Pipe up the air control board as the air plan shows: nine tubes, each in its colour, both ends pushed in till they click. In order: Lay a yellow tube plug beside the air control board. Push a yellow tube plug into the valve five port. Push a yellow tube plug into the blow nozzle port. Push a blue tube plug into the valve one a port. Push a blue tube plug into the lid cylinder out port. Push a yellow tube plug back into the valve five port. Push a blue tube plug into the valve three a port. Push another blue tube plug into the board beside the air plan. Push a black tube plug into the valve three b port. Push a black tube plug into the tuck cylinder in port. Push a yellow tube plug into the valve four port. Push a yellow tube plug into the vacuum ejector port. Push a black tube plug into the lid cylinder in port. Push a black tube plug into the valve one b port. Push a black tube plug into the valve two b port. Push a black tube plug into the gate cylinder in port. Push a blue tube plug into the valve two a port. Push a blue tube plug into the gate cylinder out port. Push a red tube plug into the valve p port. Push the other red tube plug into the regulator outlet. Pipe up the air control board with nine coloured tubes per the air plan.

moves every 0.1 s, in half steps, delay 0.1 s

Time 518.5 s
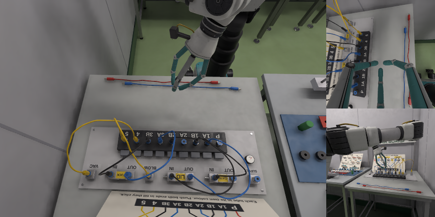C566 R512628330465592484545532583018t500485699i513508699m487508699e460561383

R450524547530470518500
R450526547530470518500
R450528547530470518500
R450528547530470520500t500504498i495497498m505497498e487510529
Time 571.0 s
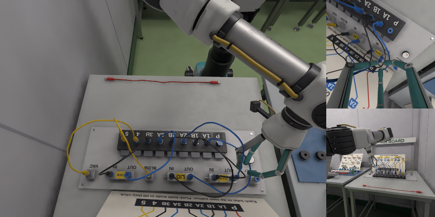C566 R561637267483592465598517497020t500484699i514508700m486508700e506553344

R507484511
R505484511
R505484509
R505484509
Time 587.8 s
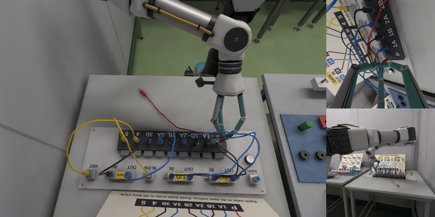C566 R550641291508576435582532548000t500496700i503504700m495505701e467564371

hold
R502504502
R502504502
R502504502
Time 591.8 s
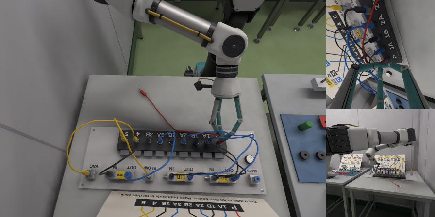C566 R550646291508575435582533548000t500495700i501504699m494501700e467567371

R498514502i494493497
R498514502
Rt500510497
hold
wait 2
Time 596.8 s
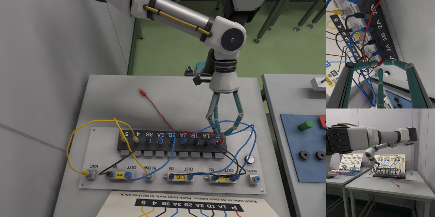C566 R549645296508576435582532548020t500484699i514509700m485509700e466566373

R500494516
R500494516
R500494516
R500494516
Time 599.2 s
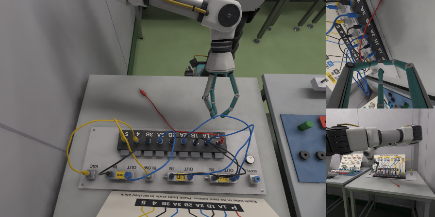C566 R547642310508576435582532548020t500484699i514509700m485509700e460565381

R501496508
hold
hold
hold
R494492513506498503500
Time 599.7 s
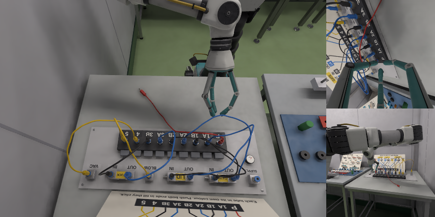C566 R547641311508576435582532548020t500484699i514509700m485509700e460565381

R485486528511496505500i500499500m501499500
R472478547519492510500
R463474560525488513500
R456474565530486516500
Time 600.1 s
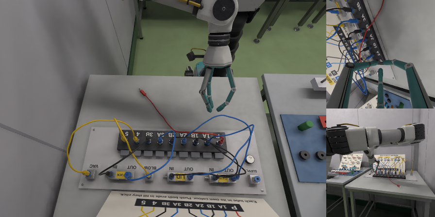C566 R543639318506582443578532554019t500484699i514508700m486508700e457565387

R450476565534486516500
R449482555536486518500
R449486542538484519500e488494531
R450492530538484519500
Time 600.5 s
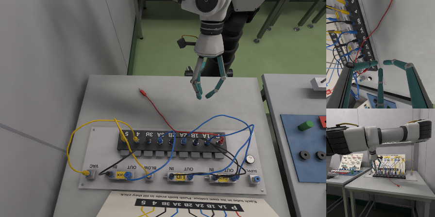C566 R534637328502592460570527566019t500484699i514508700m486508700e454564394

R451496523538484519500
R450498518536486518500
R450498516536484518500
R450500514536484518500
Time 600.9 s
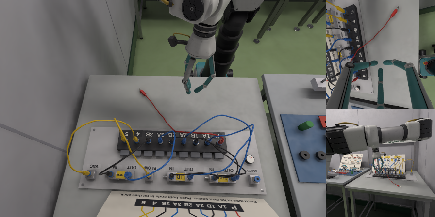C566 R524637332495598480561519577019t500484699i514508700m486508700e454563394

R452502513536484518500
R451506508536486520500
R451506506536486520500
R449508504536484520500
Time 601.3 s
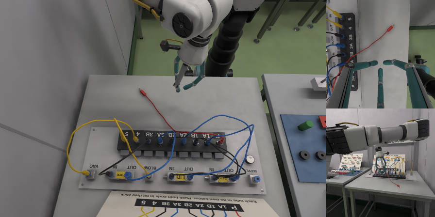C566 R516638335486599498553509584019t500484699i514508700m486508700e456562391

R449510504536484518500t500501500i499500500m502499500e520492466
R449512502536484518500m501500500e520492466
R448516500536486520500
R446520500536484520500
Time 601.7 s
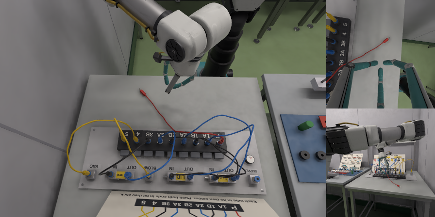C566 R507640336475595517545496589017t500485699i513508699m487507700e459561385

R444524498536484520500t500501500i499499500m501499500
R444530498536484518500m500499500
R446538498536484518500i499500500
R450546498536484518500
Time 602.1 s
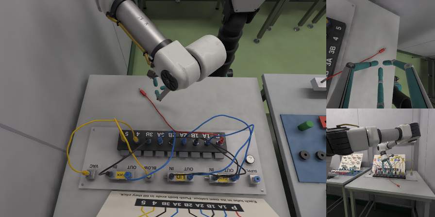C566 R496644337463587534538481590016t500485699i512507699m488507700e463561377

R456554501534484520500m500501500
R465560506526488515500
R475562511519490512500
R482558516513494508500
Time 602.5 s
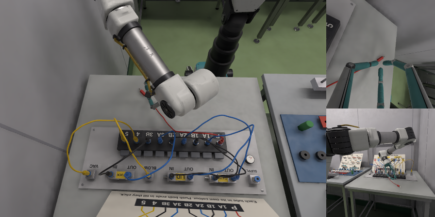C566 R487654337451574546533467588016t500486699i512507699m488507700e469566368

R488546517507496505500e512518485
R495528511504498502500
R497512506
hold
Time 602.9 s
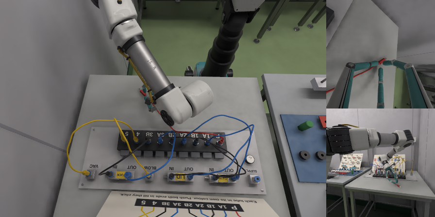C566 R486660339449571548532464588016t500486699i512507699m488507700e471568366

hold
hold
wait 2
R502502502
R502508502
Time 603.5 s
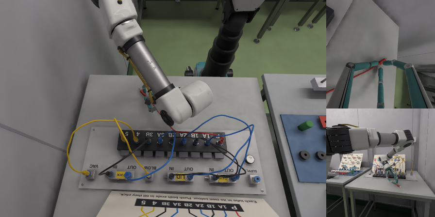C566 R485660339449571548532464588016t500486699i512507699m488507700e471568366

R502512502
R502512500
R502512500
R502510500
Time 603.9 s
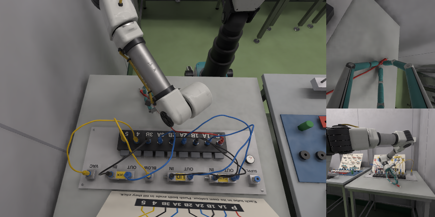C566 R485662339449571548532464588016t500486699i512507699m488507700e471569366

hold
R502504502
R502502502
R502502502
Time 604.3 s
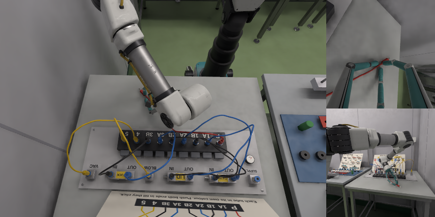C566 R485664339449571548532464588016t500486699i512507699m488507700e472570365

R502502502
R502496502
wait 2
Rt500499501
Rt500499501
R502498502t500499500
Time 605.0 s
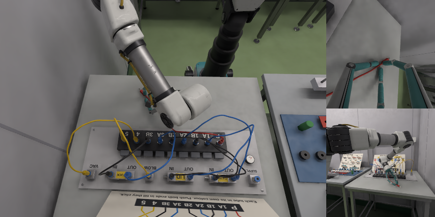C566 R485664339449571548532464588015t500486700i512507699m488508700e472570366

R502500502t500505500i496497500m504497500
R502502502t500506500
R502504502i496497500m505497500
R502504502t500506500i496498500m505497500
R502504502t500505500i496498500m505497500
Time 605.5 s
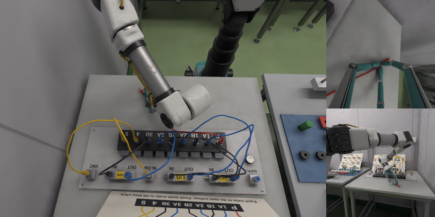C566 R485665339449571548532464588005t500492700i508505699m492505700e472570365

Rt500506500i496498500m505496500
R502504504t500506500i495497500m506495499
Rt500507499m502497499
Rt500503499i494496499
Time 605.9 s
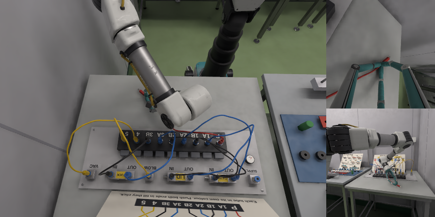C566 R485665339449571548532464588000t500495701i506504701m494505701e472570365

Rt500507497i493495496m508493496
Rt500514494i484489492m517488492
Rt500521491i476485487m525483487
Rt500523490i474483486m527482486
Rt500522490
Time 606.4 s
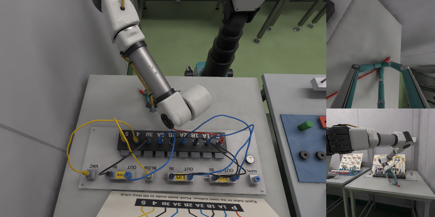C566 R485665339448571548532464588000t500497700i504505700m495505700e472570365

hold
R502494502
R502484502
R502474500
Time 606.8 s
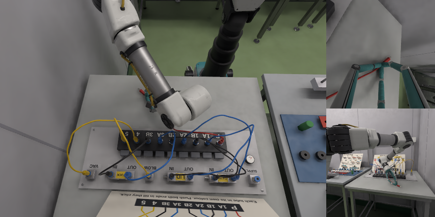C566 R485665339449571548532464588000t500497700i504505700m496505700e472570365

R504468500t500517493i481487490m519486490
R504468500t500511496i488490494m513490494
R504468500
R504466498
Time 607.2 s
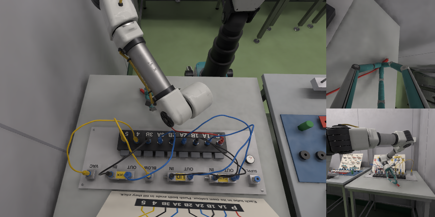C566 R486661339449571548532464588000t500497700i503505700m496505700e471569366

R504468498
R504476500
hold
hold
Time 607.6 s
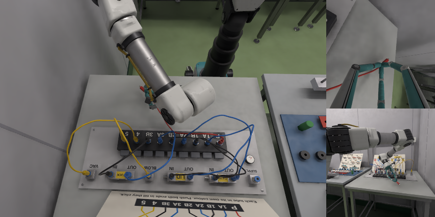C566 R486656338449571548532464588000t500497700i503505700m495505700e471567367

R502496500500500502500
hold
hold
hold
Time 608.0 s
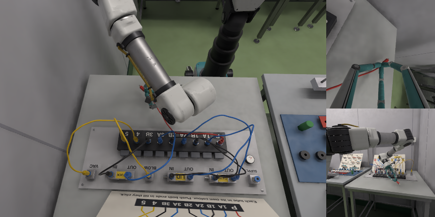C566 R486656338448571548532464588000t500497700i503505700m495505700e471567367

R512486503496502500500
R522474505490506499500
R538456504482510498500
R548446506476514497500
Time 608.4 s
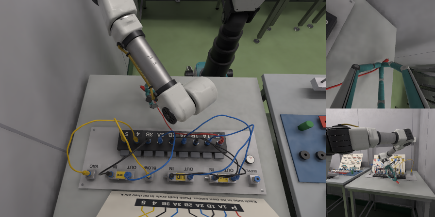C566 R488654338449573547534467588000t500497700i503505700m495505700e470565368

R560438507472518497500
R566434508470520497500
R570432506470520497500
R572432504470522497500e499466510
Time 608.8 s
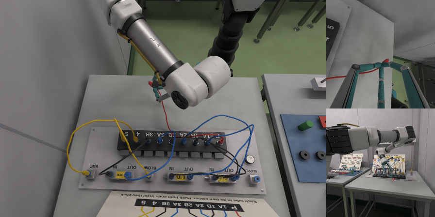C566 R498644338455581539542481589000t500497700i503504700m495505700e468561371

R572434504470522497500e503452508
R572438504468522496500e507448507
R574442507468520496500e507454507
R574444507468520496500
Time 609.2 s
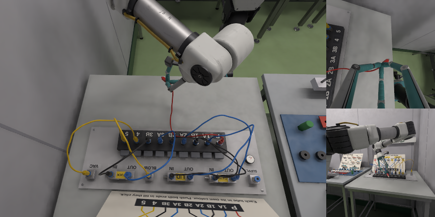C566 R510634338461588528552496585000t500497700i503504700m496505700e470553371

R574446503470520497500
R577446499472520495500
R579448495472520495500
R582448489472518495500
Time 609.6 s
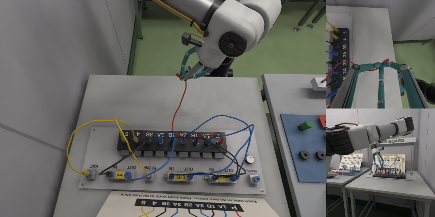C566 R522626338465592517562509578000t500497700i503504700m496505700e473548370

R584448484472518497500
R589448482472518497500
R589448478472518497500e549456473
R588450474472518497500e551456474
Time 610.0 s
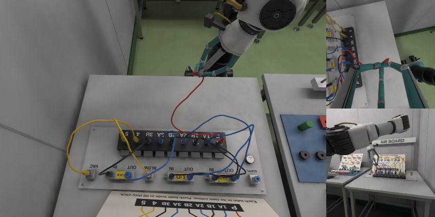C566 R536618334469595505570520569000t500497700i503504700m496506700e481541365

R586454472472518495500e553458476
R584460469472518495500
R582468467470518495500
R579478465470518497500
